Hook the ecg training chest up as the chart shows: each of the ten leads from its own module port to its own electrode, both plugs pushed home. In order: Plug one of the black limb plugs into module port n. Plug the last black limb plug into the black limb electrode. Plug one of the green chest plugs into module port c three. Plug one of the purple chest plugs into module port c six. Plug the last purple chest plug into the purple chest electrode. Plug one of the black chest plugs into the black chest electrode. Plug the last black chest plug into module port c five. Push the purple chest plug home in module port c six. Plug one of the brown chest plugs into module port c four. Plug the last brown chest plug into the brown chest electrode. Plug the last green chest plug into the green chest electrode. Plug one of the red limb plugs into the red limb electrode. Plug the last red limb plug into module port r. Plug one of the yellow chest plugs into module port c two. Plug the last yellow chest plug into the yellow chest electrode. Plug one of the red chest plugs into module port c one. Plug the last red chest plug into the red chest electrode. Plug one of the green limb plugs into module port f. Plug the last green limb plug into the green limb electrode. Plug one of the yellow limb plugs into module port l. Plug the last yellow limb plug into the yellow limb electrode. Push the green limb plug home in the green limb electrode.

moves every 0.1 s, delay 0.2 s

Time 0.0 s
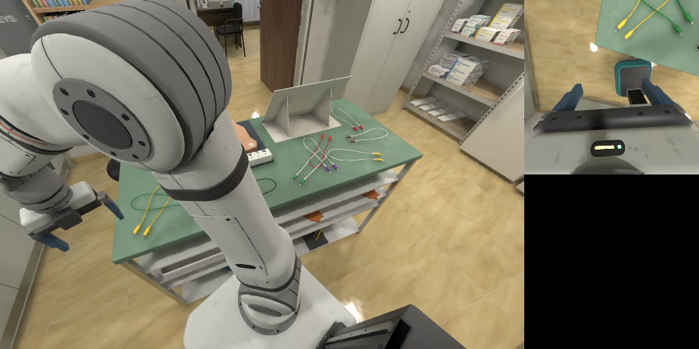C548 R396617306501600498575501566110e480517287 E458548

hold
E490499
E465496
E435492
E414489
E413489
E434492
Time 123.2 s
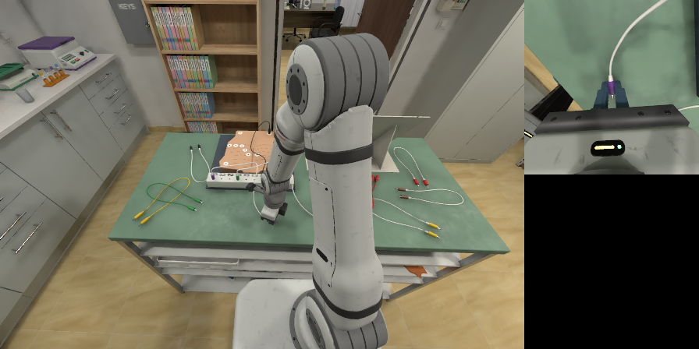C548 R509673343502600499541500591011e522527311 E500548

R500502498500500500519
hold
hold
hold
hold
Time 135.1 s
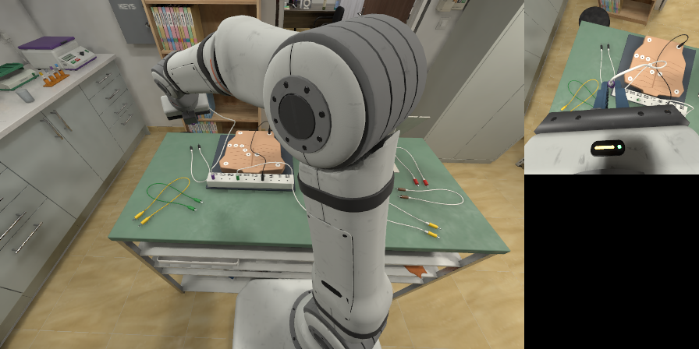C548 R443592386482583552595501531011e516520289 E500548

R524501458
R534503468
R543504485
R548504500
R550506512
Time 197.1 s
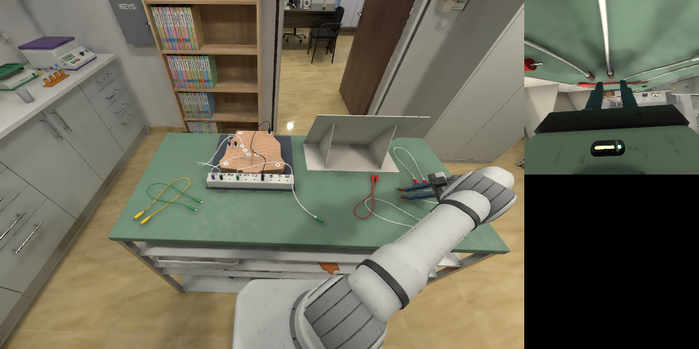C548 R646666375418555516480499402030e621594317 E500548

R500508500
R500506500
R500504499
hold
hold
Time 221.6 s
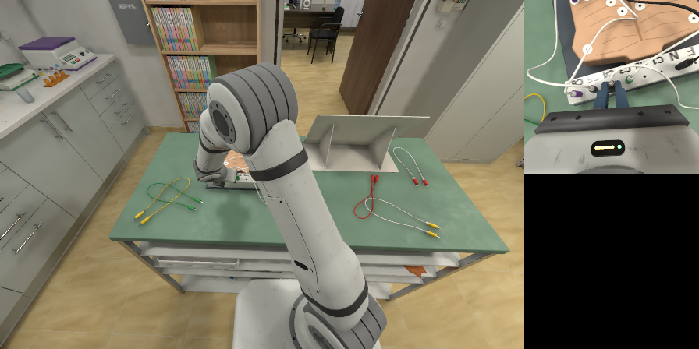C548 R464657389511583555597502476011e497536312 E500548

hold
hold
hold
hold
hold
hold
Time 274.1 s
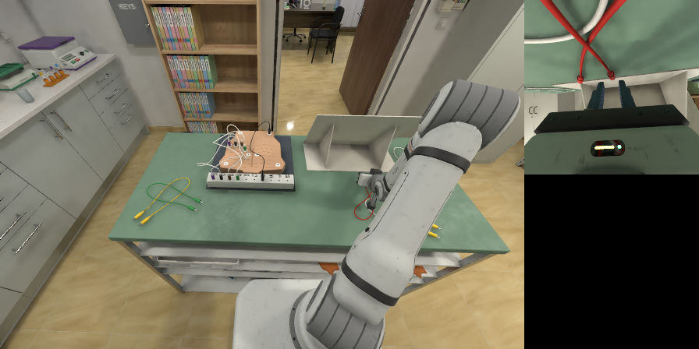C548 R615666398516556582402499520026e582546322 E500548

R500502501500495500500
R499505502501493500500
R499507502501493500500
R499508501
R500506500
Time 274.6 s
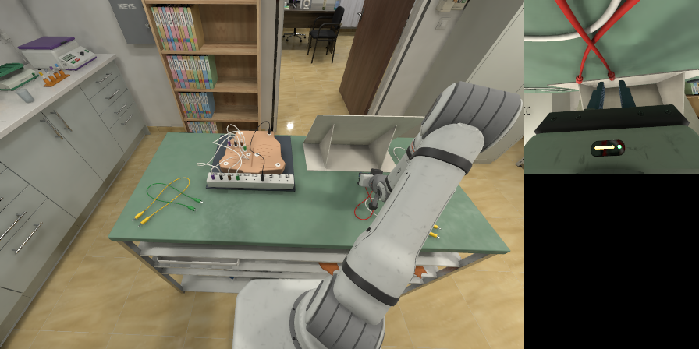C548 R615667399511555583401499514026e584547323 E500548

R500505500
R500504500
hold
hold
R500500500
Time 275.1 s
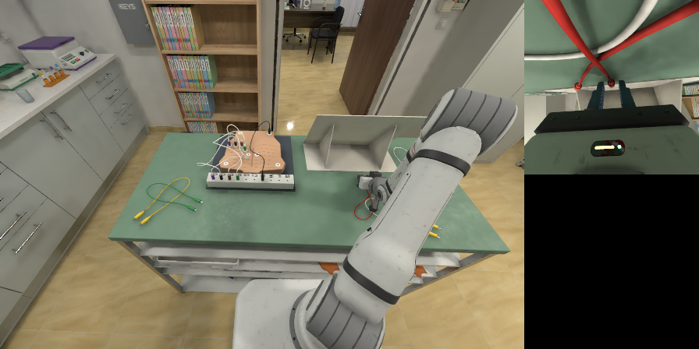C548 R615671399509555583401499511026e586550324 E500548

hold
hold
R500500500500500500474
hold
hold
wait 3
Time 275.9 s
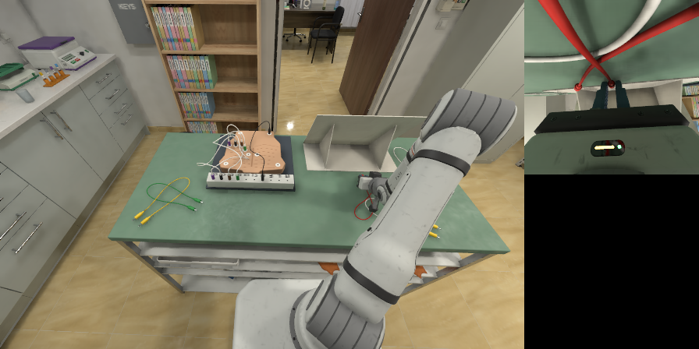C548 R615671399509555583401499511012e586550324 E500548

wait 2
R500491499
R500480497500499499500
R500467493501496498500
R500459491503493498500
R499462492505488497500
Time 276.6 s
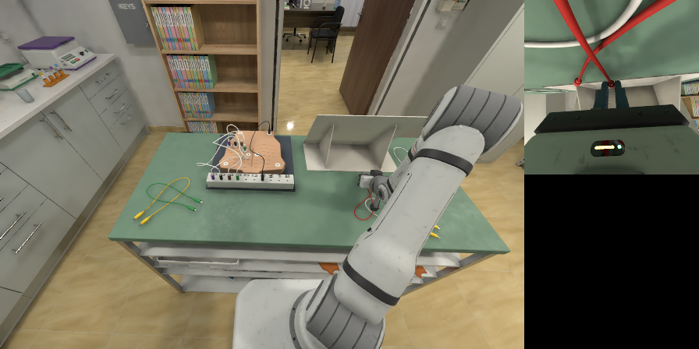C548 R615667399508555583401499510011e584547322 E500548

R498471494505485496500
R499477495505484496500
R499478495505483496500
R498477495505483495500
R498477497505483495500
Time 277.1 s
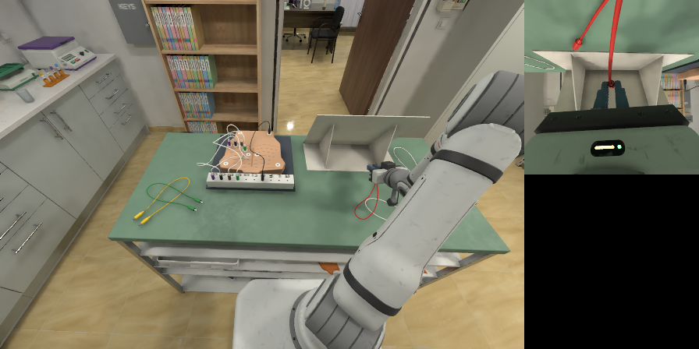C548 R614649395493548587401506489011e583538311 E500548

R498477498504483495500
R499477498503483495500
R498475497502483494500
R497474496502483494500
R497474495501483494500
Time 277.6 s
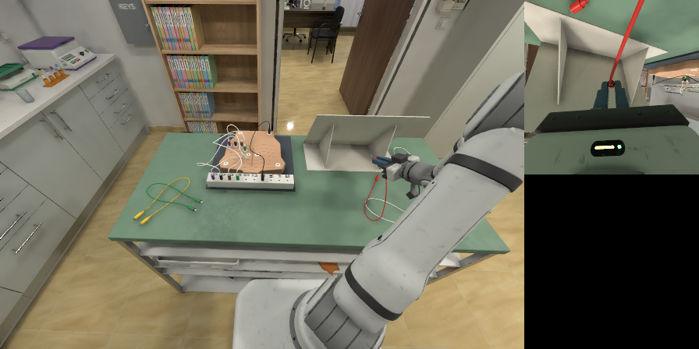C548 R613636395470543585410517459011e585536305 E500548

R498475495500484494500
R498475495500484493500
R498476496499484492500
R499475496498484492500
R498475496498484492500
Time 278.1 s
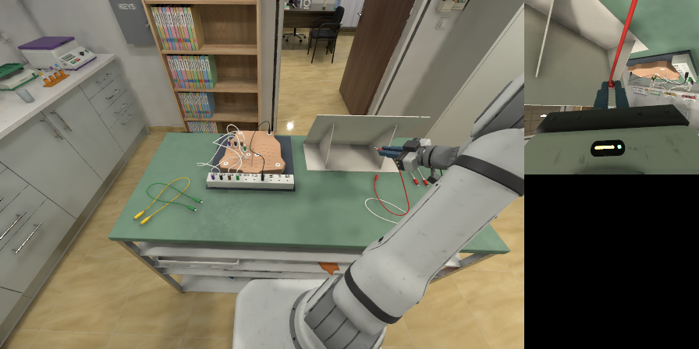C548 R611624393452547575427526437011e583533302 E500548

R497475496498485491500
R497475496497486490500
R497474495496486489500
R497473495496486489500
R498473495495488488500
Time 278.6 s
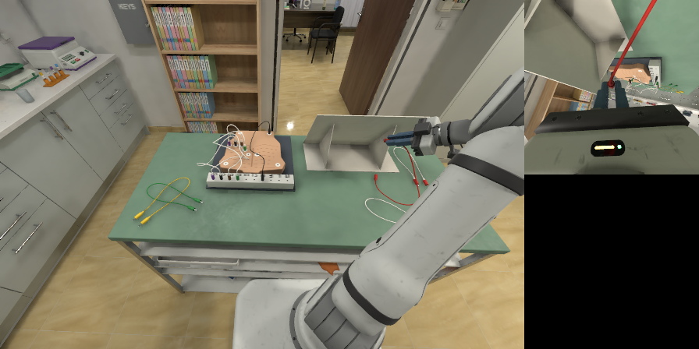C548 R609609391442560555456534417011e579531301 E500548

R499472495495489488500
R499472495495489487500
R499474495495489486500
R498474495494491486500
R497474495494492485500
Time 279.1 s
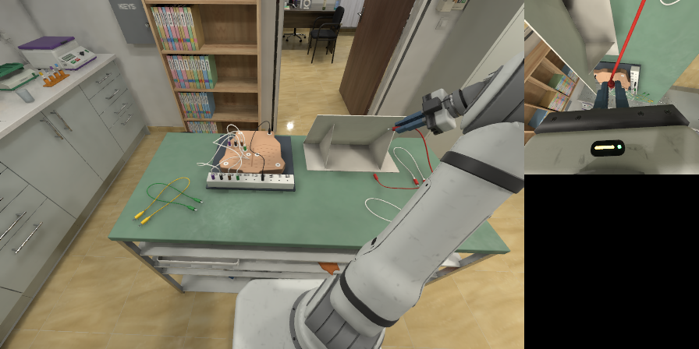C548 R608596388445575538481533408011e574528300 E500548

R497474496495493484500
R497474497495494484500
R496474496495496484500
R496474496495497484500
R497473496495497483500
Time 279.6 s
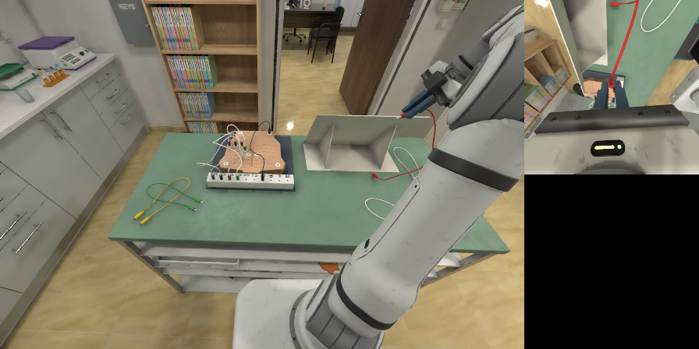C548 R606581386467592521506524403011e566524298 E500548

R498474497495498483500
R498474498496499482500
R498474498497500482500
R498474497498501482500
R498476497498502483500
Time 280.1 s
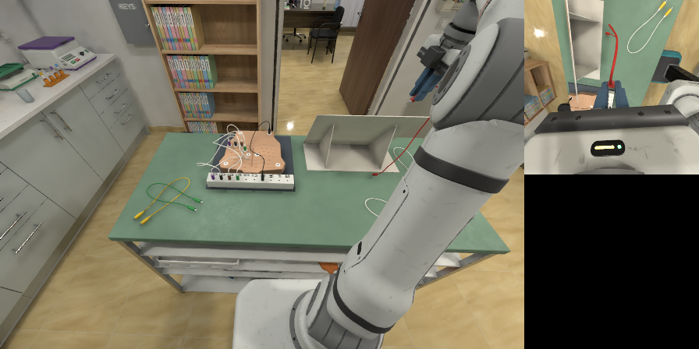C548 R604567384497599511516511402011e557521296 E500548

R498476496498503483500
R498475495499504482500
R498474494500505482500
R495474492500505483500
R487477490500503484500
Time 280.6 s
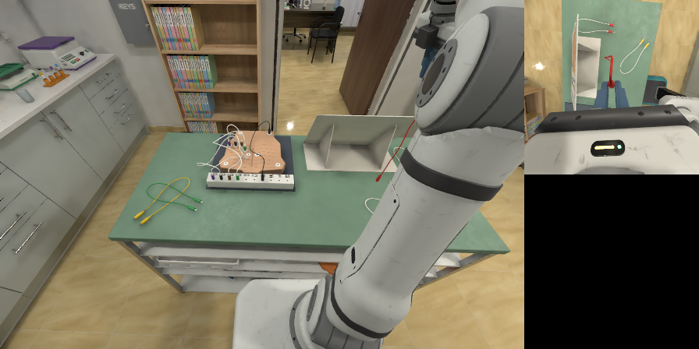C548 R604554382529595507514503401011e549519292 E500548

R478481487501501486500
R469488484501498491500
R464495482501495496500
R461500483500493499500
R459501483500493500500
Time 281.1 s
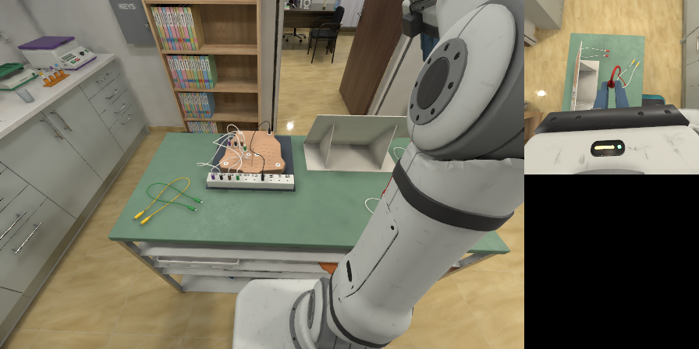C548 R595543376554584507511501401011e542515281 E500548

R460502482500493501500
R462503482499493501500
R465503484499493501500
R468503488500494501500
R476501491500496501500
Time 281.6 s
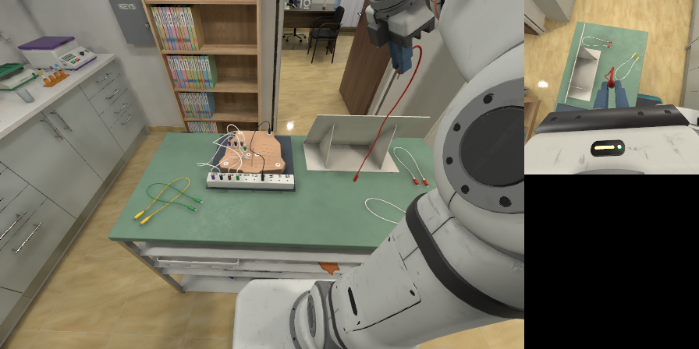C548 R573543367554583514524501403011e538514265 E500548

R485500493500497501500
R493500497
R497499499
hold
hold
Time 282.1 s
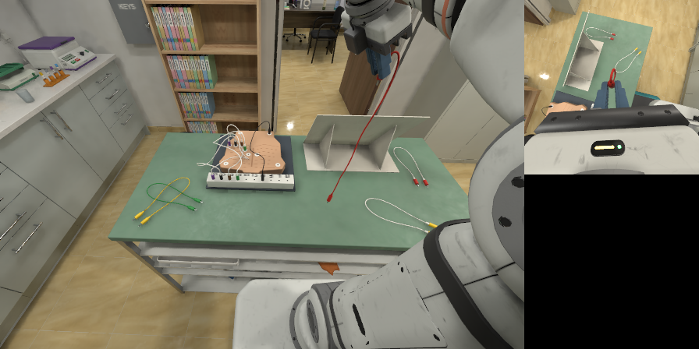C548 R562544362552584518531501405011e538514258 E500548

hold
hold
hold
hold
R500500499
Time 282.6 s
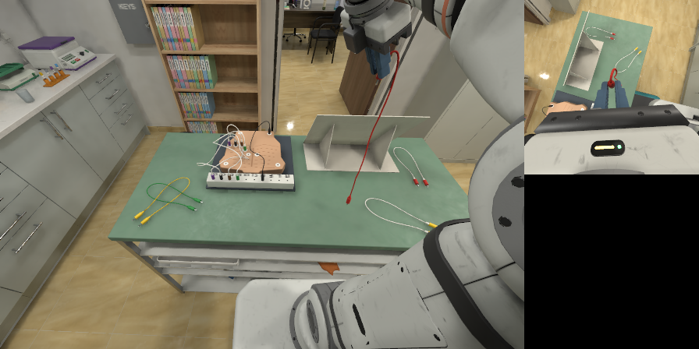C548 R562544362552584518531501405011e538514258 E500548

hold
R500500500
hold
hold
hold
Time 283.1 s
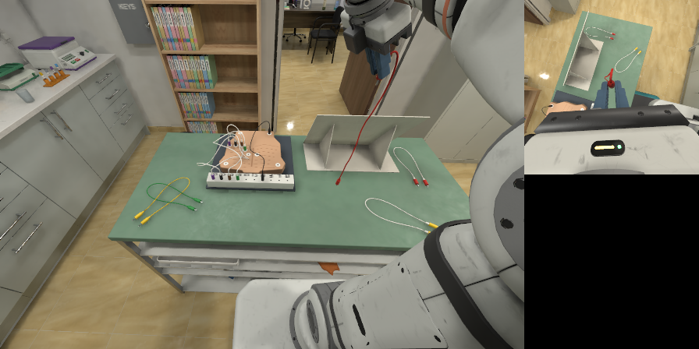C548 R562544362552584518531501405011e538514258 E500548

hold
hold
hold
hold
hold
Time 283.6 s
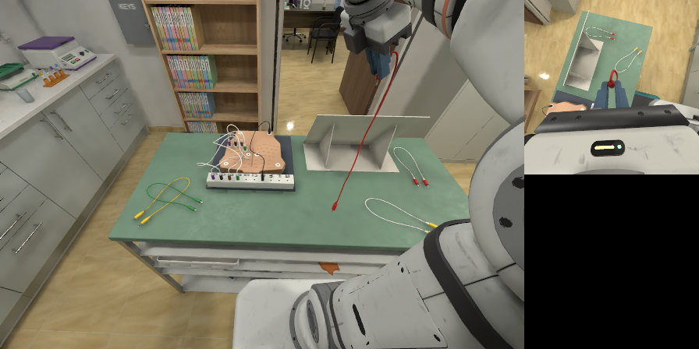C548 R562544362552584518531501405011e538514258 E500548

hold
hold
hold
hold
hold
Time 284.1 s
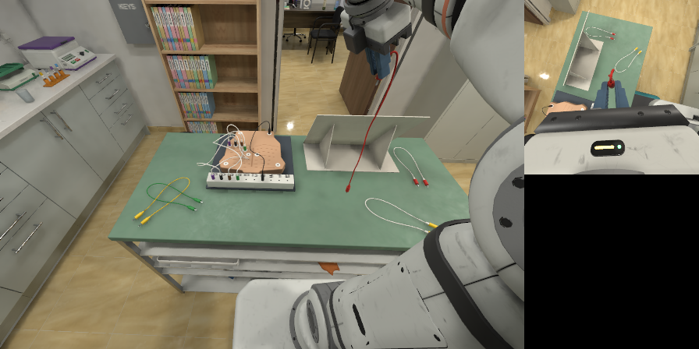C548 R562544362552584518531501405011e538514258 E500548

hold
hold
hold
hold
hold
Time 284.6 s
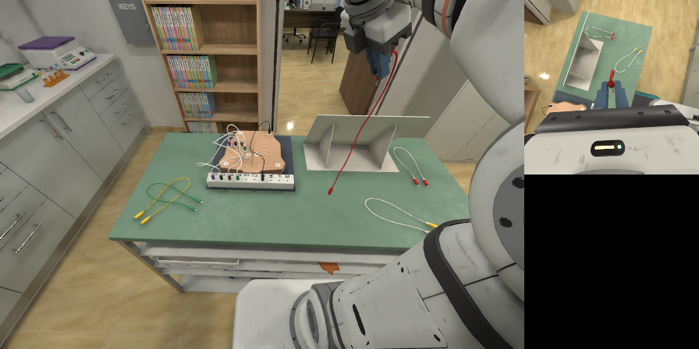C548 R562544362552584518531501405011e538514258 E500548

hold
hold
hold
hold
hold
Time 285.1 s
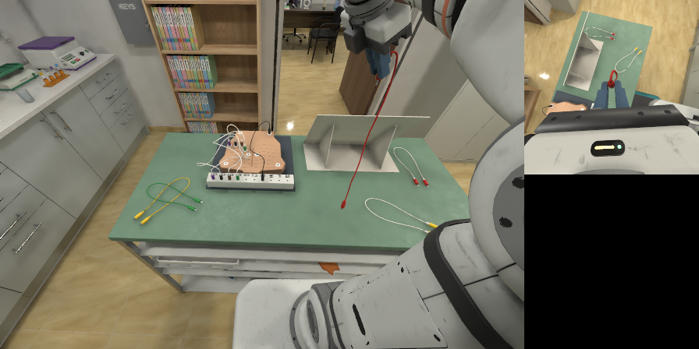C548 R562544362552584518531501405011e538514258 E500548

hold
hold
hold
hold
hold
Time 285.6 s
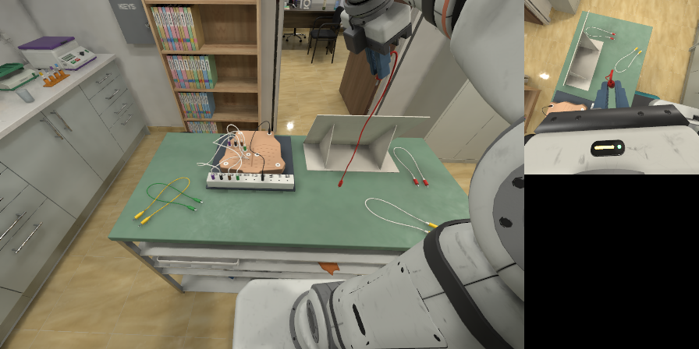C548 R562544362552584518531501405011e538514258 E500548

hold
hold
hold
hold
hold
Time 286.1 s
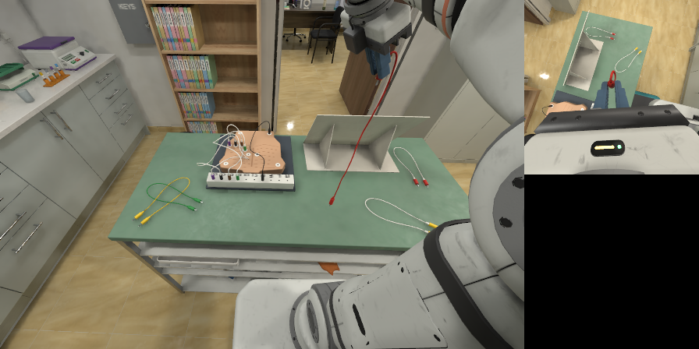C548 R562544362552584518531501405011e538514258 E500548

hold
hold
hold
hold
hold
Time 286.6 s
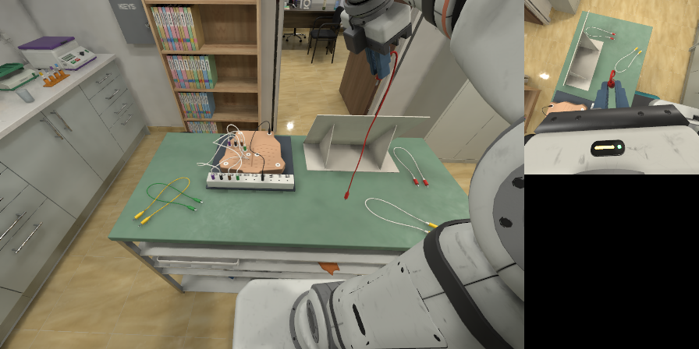C548 R562544362552584518531501405011e538514258 E500548

hold
hold
hold
hold
hold
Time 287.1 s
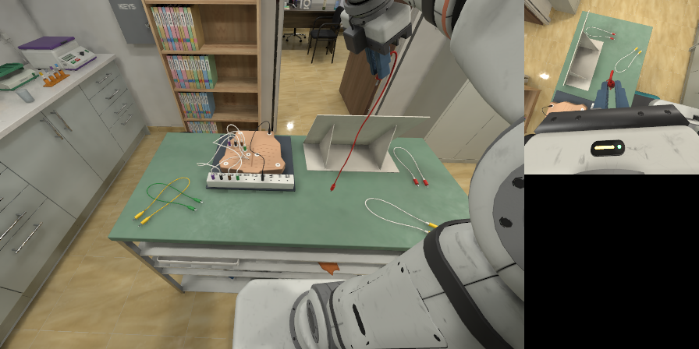C548 R562544362552584518531501405011e538514258 E500548

hold
hold
hold
hold
hold
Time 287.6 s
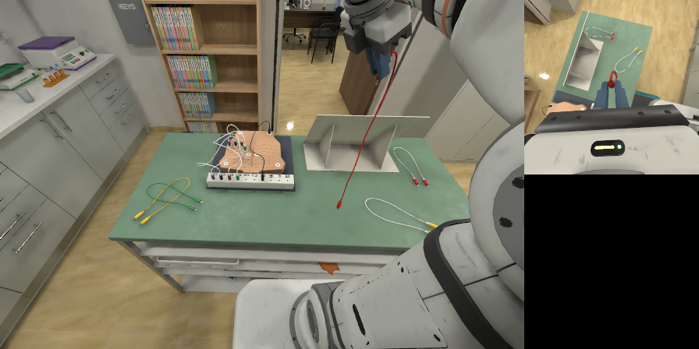C548 R562544362552584518531501405011e538514258 E500548

hold
hold
hold
hold
hold
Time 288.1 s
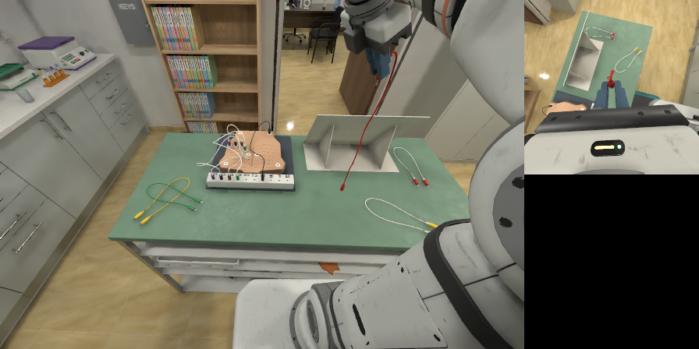C548 R562544362552584518531501405011e538514258 E500548

hold
hold
hold
hold
hold
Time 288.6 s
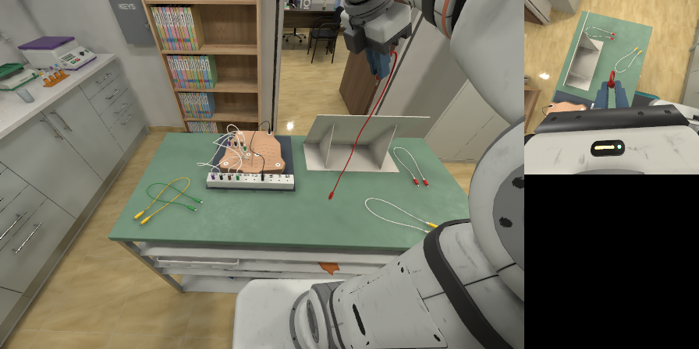C548 R562544362552584518531501405011e538514258 E500548

hold
hold
hold
hold
hold
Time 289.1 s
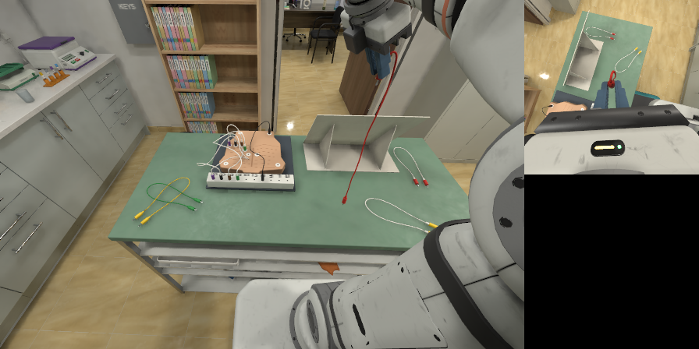C548 R562544362552584518531501405011e538514258 E500548

hold
hold
hold
hold
hold
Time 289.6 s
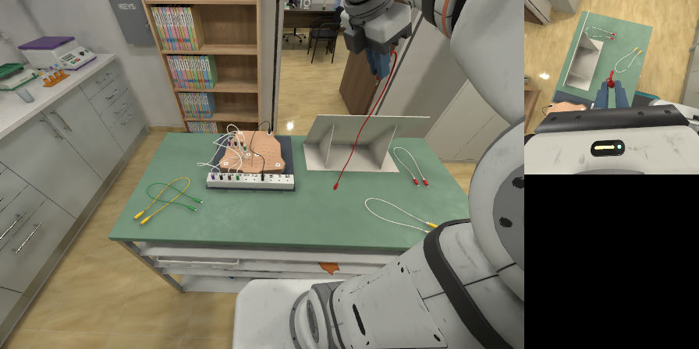C548 R562544362552584518531501405011e538514258 E500548

hold
hold
hold
hold
hold
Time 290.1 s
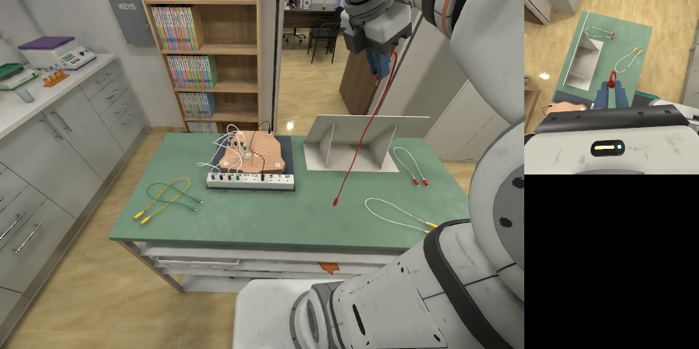C548 R562544362552584518531501405011e538514258 E500548

hold
R499507501
R497516502
R495526503
R493533504
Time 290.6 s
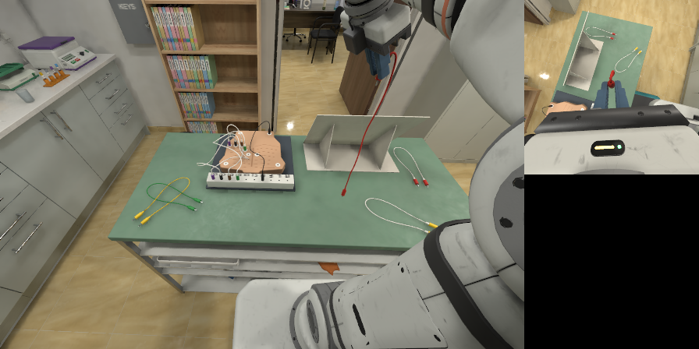C548 R561545362552584518531501405011e538514258 E500548

R491535506500498500500
R489535509500497500500
R486533513500495500500
R483531516500493500500
R481529517500491501500
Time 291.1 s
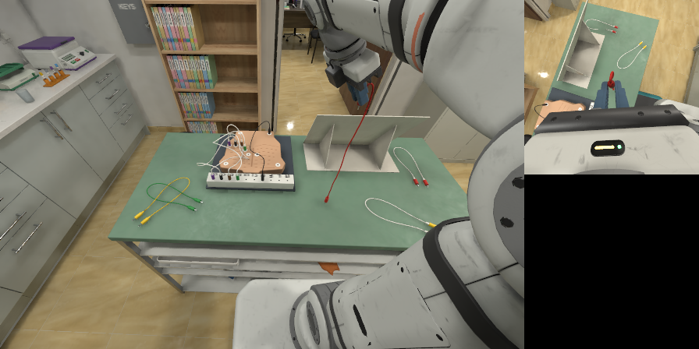C548 R558560364552583519532501405011e538514259 E500548

R480528518500490501500
R481528519500490500500
R482529520500489500500
R482529521500489501500
R482527521500490501500
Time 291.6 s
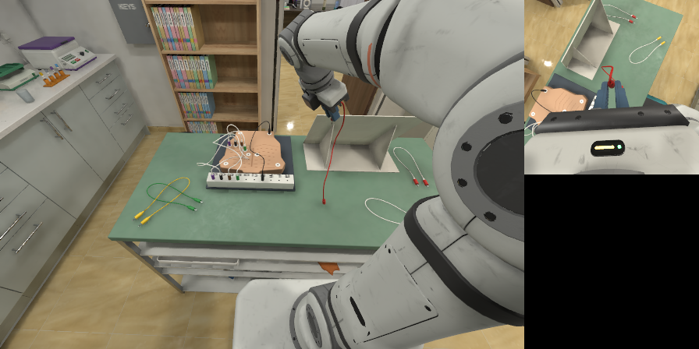C548 R547578374548583527547501412011e537514266 E500548

R482527522501490500500
R483527521501489500500
R483526520500489500500
R483524521500489500500
R483526522500489500500
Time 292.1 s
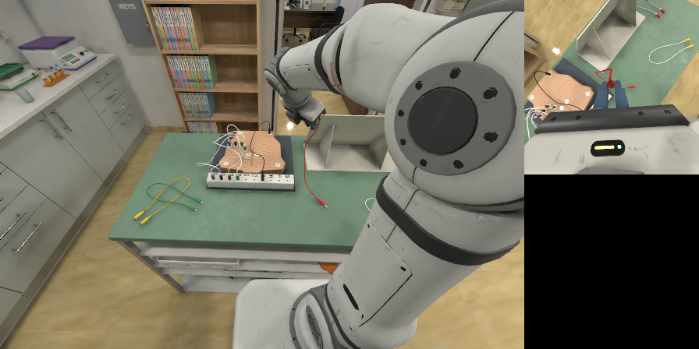C548 R537593386542584536564501423011e535515276 E500548

R484527522500489501500
R485529521500489501500
R486530520500489500500
R487532517501489500500
R488532514501489500500
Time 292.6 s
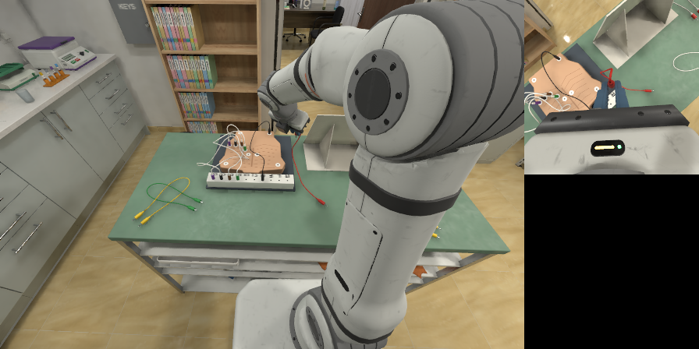C548 R528608397534584543578501437011e531517289 E500548

R489534511500489500500
R489537511500489501500
R489537512500489501500
R489536511500489500500
R490536508500490500500
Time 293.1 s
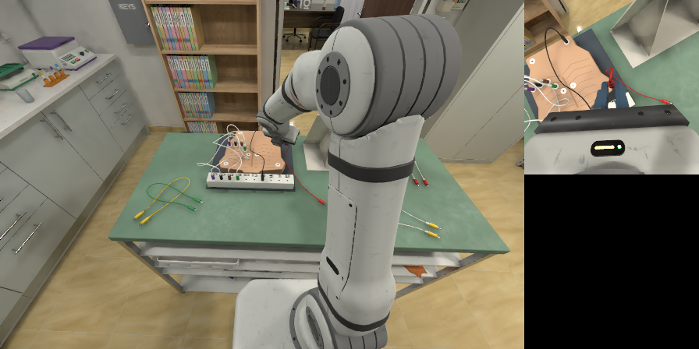C548 R521626405524584549589501454011e527522301 E500548

R492535506500492500500
R494531504500494500500
R496527503500496500500
R498520501
R500514500
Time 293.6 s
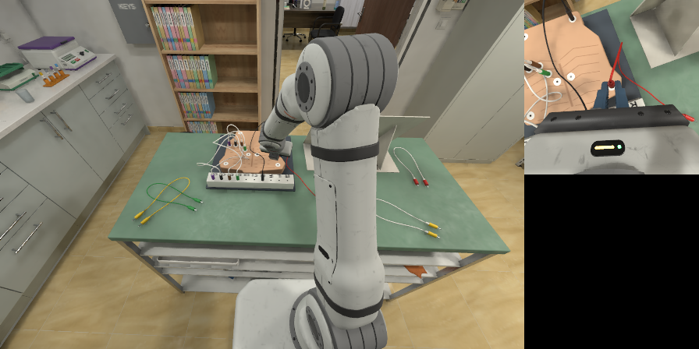C548 R515645408516584552595501469011e524528314 E500548

R501507499
R502503500
R501501500
hold
hold
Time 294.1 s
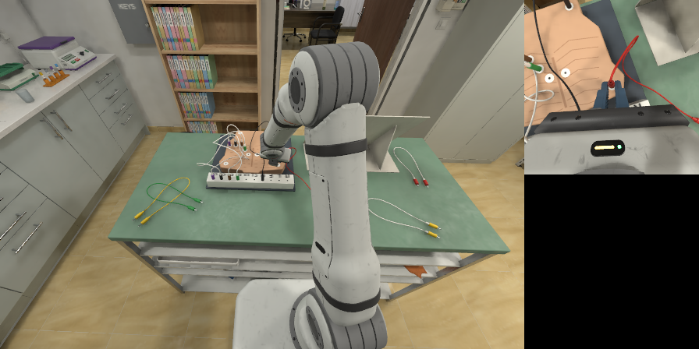C548 R515652409515584552596501471011e523531318 E500548

hold
R501501501
R501502503
R500503502
R500504500
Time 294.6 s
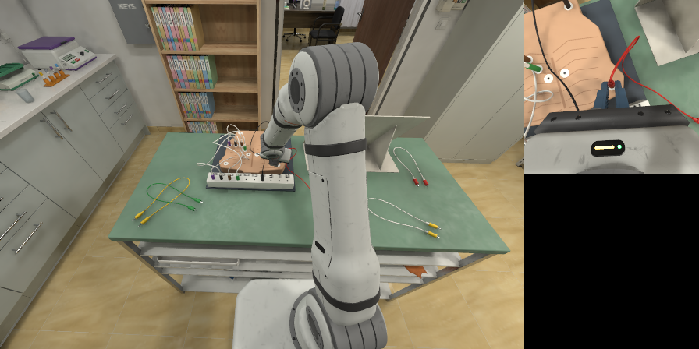C548 R516653409515584552596501471011e523531319 E500548

R500504499
R500504500
R500504500
R500503500
R500503500
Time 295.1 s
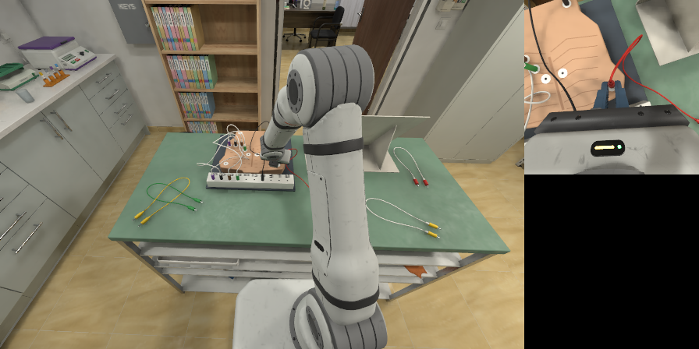C548 R515655410515584552596501471011e523533320 E500548

R500503499
hold
hold
R500505500
R499507500
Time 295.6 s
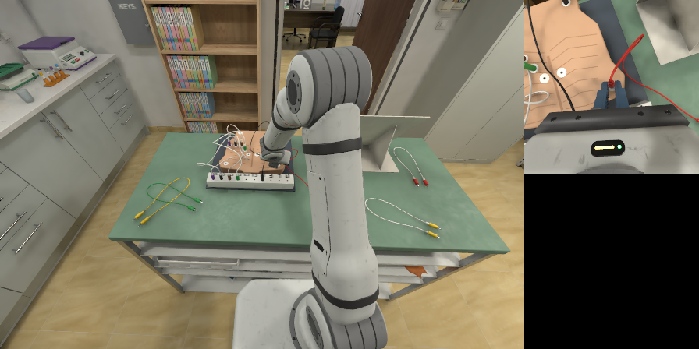C548 R515656409515584553596501471011e523533321 E500548

R499508500
R499509500
R499510500
R499511500
R499511499
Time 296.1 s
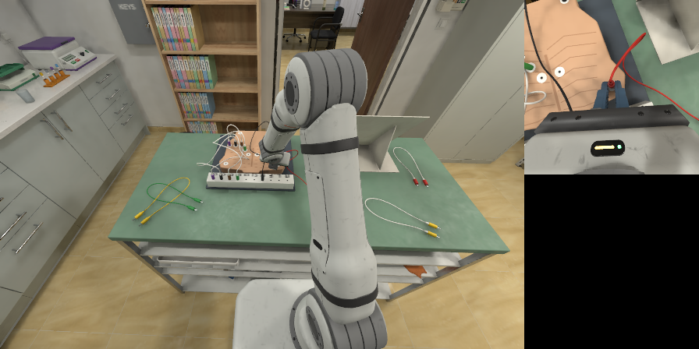C548 R515658410516583553596500471011e522534323 E500548

R499513499
hold
hold
hold
R499509499
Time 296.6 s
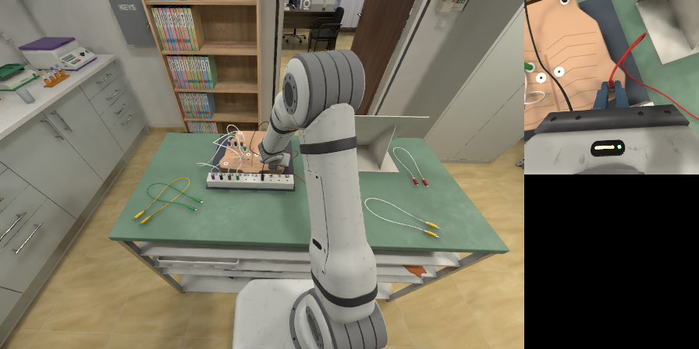C548 R515658410516582554596501471011e522535324 E500548

R499505500
R499501500
R499498500
hold
hold
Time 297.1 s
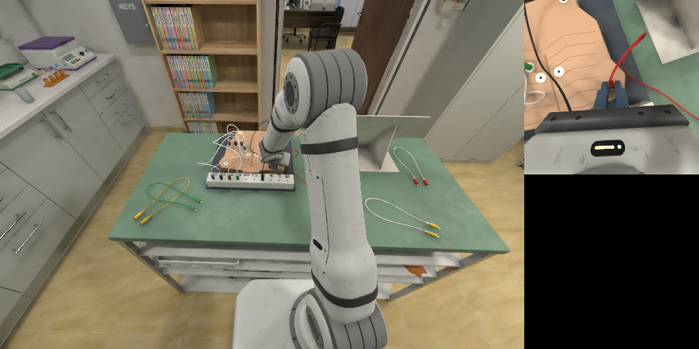C548 R515658409516584553596500471011e522534322 E500548

R499498500501500501515
hold
hold
R499499499
R499499499
